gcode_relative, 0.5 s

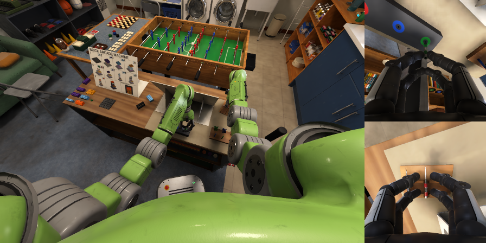R 583 -458 818, -7 -16 -98, -75 66 -5, 18, tips 18 -17 146, 18 17 147, -18 17 146, -18 -17 146. L 429 -93 863, -28 -1 -96, 2 -100 1, 3, tips 18 10 147, 18 -9 146, -18 -6 145, -18 6 145. Base. Camera 100 -13 1547, 49 -8 -87, -16 -99 0

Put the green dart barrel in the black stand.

T1 G91 G1 X0.0 Y0.0 Z0.0 A0.0 B0.0 C0.0 S17.5
T2 G91 G1 X-0.3 Y-0.8 Z-8.0 A0.0 B0.0 C0.0 S0.0
